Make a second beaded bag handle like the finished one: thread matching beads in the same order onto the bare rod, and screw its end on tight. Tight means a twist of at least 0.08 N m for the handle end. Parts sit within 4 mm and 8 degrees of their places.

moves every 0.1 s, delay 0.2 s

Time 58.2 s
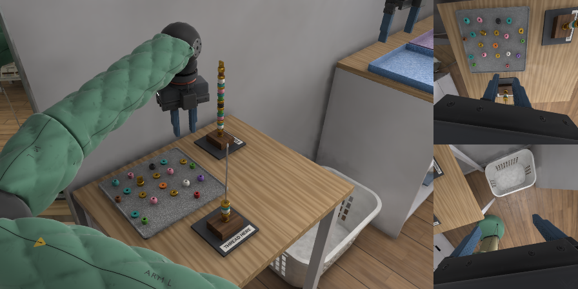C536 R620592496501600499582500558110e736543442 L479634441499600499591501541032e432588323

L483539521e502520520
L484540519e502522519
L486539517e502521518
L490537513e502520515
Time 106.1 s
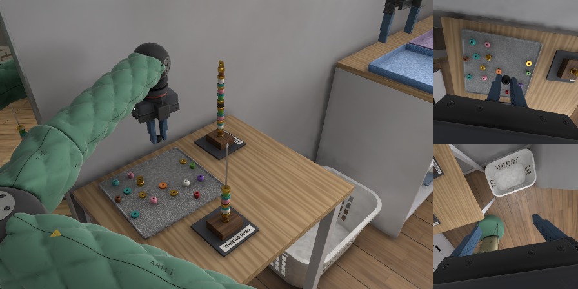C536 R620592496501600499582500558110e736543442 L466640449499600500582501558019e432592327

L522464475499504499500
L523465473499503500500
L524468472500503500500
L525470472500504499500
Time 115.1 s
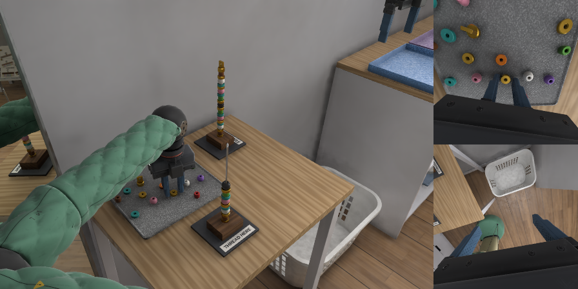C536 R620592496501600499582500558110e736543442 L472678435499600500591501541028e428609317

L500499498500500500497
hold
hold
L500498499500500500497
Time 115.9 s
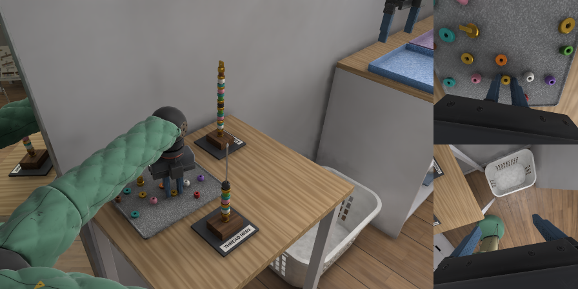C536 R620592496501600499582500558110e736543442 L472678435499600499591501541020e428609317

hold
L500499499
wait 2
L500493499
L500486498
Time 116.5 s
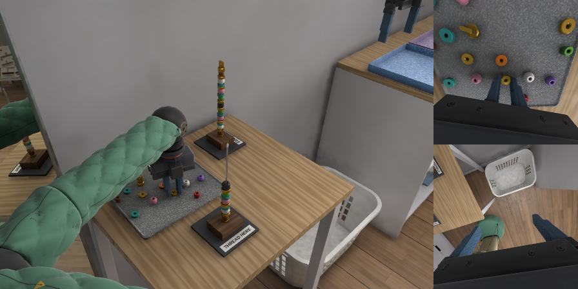C536 R620592496501600499582500558110e736543442 L472678435499600499591501541020e428609317

L501477498
L502470497e501488501
L504461495e501483499
L507455493e502482500
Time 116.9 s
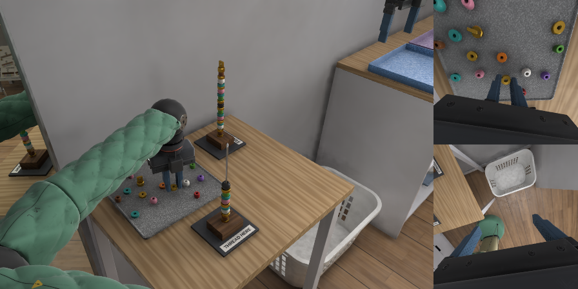C536 R620592496501600499582500558110e736543442 L472669435499600499591501541020e428605316

L509454491e502483499
L510455490e502483498
L511454488e502483498
L513456486e502483497
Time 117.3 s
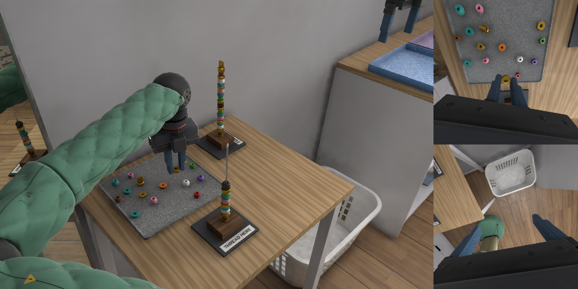C536 R620592496501600499582500558110e736543442 L477648431499600500591501541020e429596314

L515458485e503484498
L516458485e503484498
L519459483e503484498
L521460481e503483498
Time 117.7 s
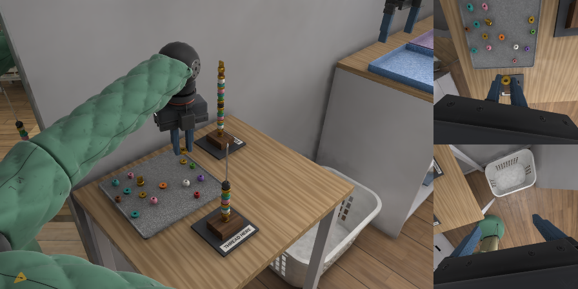C536 R620592496501600499582500558110e736543442 L482632426499600500591501541020e430588311

L522462480e503484498
L524464478e504484498
L526469477
L528473476
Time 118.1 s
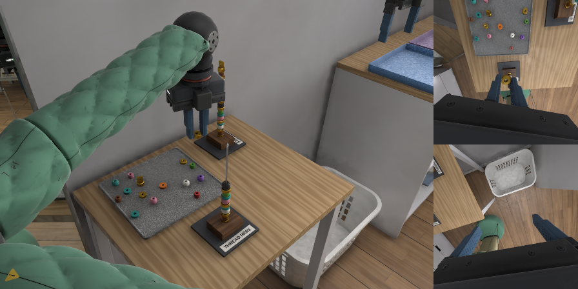C536 R620592496501600499582500558110e736543442 L493614416499600500591501541020e431580308

L525483477
L522493479
L516504485
L509511491e499503500
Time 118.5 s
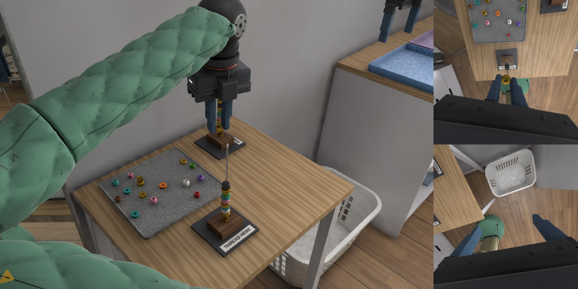C536 R620592496500600499582500558110e736543442 L503608408499600500591501541020e432576306

L503511495
L501507497
hold
hold
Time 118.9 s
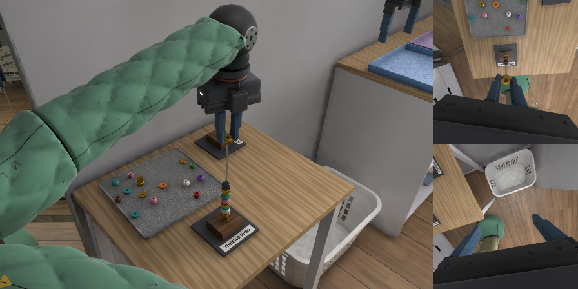C536 R620592496501600499582500558110e736543442 L505612406499600499591501541020e432577305

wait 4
L500500499
L500501499
L500501498
L500502498
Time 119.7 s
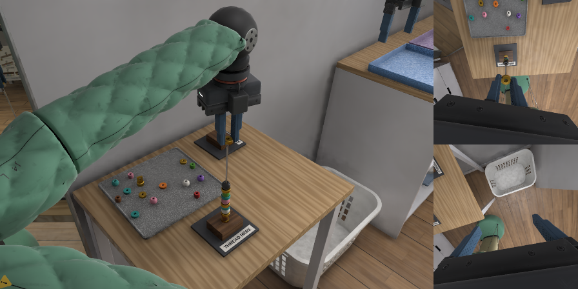C536 R620592496501600499582500558110e736543442 L506613406499600499591501541020e432577305

L500502498
L500503499
L500503499
L500503499
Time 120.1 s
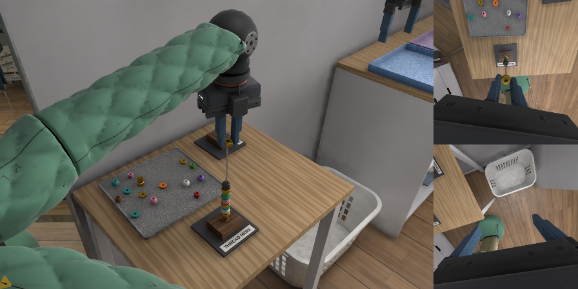C536 R620592496501600499582500558110e736543442 L506614406499600499591501541020e431578305

L500502498
L499502498
L499502498
hold
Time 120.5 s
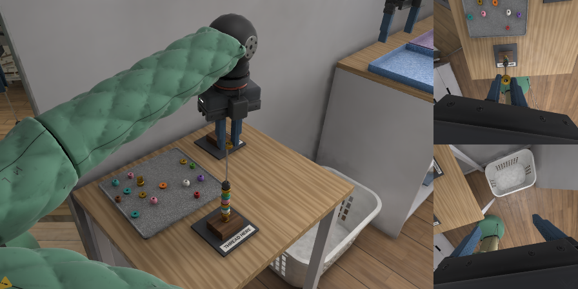C536 R620592496501600499582500558110e736543442 L506616406499600499591501541020e431579305

L500500499
hold
hold
hold
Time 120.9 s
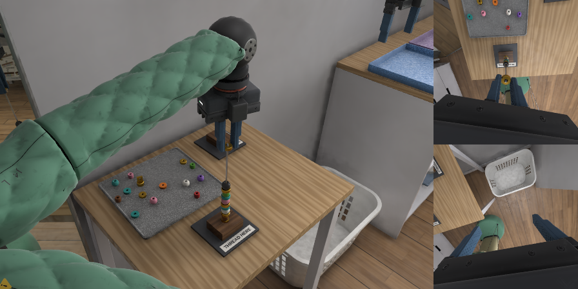C536 R620592496501600499582500558110e736543442 L505617406499600499591501541020e431579305

L500499498501500500509
hold
hold
hold
hold
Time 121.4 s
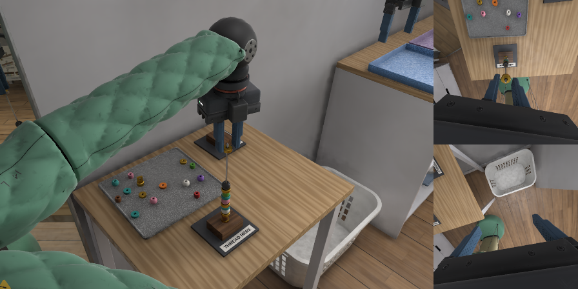C536 R620592496501600499582500558110e736543442 L506617406499600500591501541029e431579305

hold
hold
L500493499
L499487501
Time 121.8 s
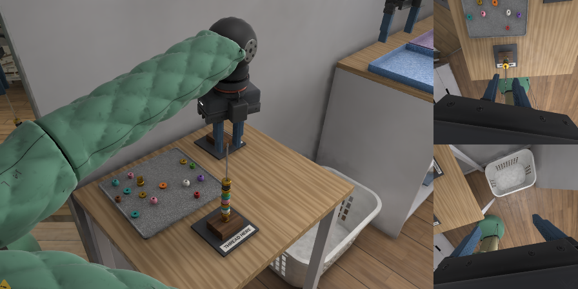C536 R620592496501600499582500558110e736543442 L506617406499600500591501541029e431579305

L496482509500501500500
L492482518500504500503
L488492529500510500500e503500524
L484505537500516500497e503506529
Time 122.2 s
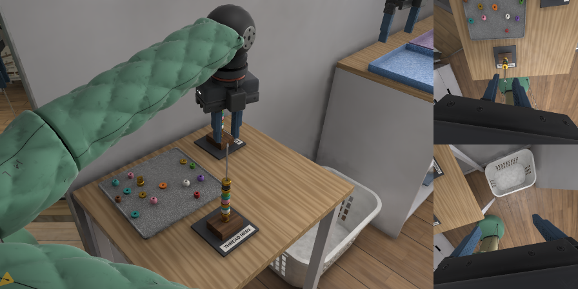C536 R620592496501600499582500558110e736543442 L504611410499600500592501539029e432577308

L483516539500519500497
L483522538500519500500
L485526535501519500500
L486529533501519500497e502519527
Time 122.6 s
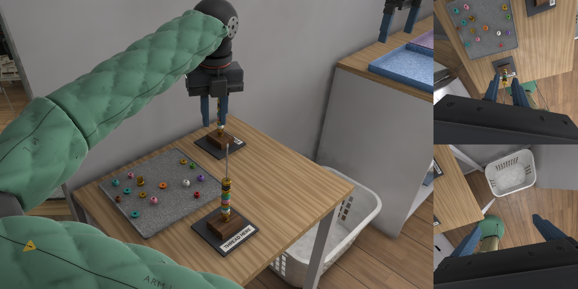C536 R620592496501600499582500558110e736543442 L496618429500600499599500510029e433581320

L487531532501519501500e503518526
L487533531501519501500e503521526
L488535529501519500497e503523524
L488537527501519500500
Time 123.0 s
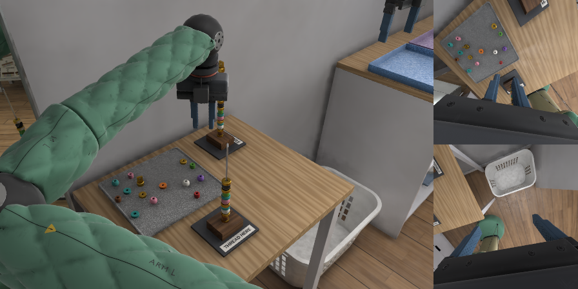C536 R620592496501600499582500558110e736543442 L492630442499600500599501485026e434589330

L488538526501519500500
L489538524501519500500
L491541522501519500500e505523521
L492542519501519501500e505522519
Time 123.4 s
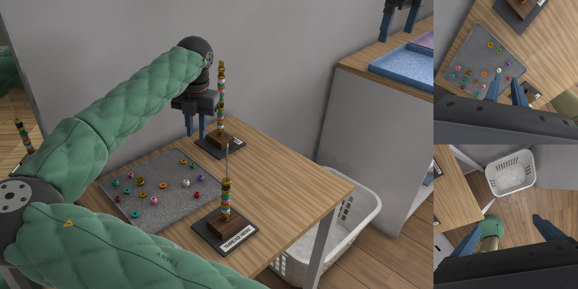C536 R620592496501600499582500558110e736543442 L487646454500600500591500458023e435599338

L494536514501519501503e504521515
L496532509500519500500e503520511
L498526505500517500497
L499520502501514500500
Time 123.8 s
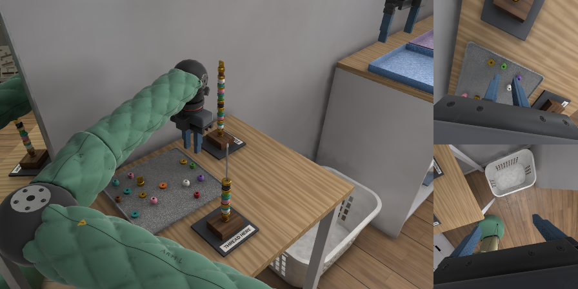C536 R620592496501600499582500558110e736543442 L485663461500600500575500434026e437607343

L499512500501509500500
L499506499
hold
L500500499
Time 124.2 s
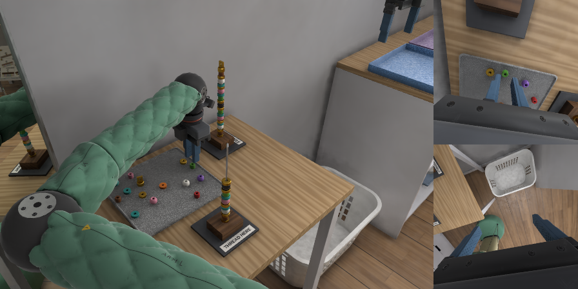C536 R620592496501600499582500558110e736543442 L484670462500600500565500424023e437610344

hold
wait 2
L499503499
L499508500
L499512500
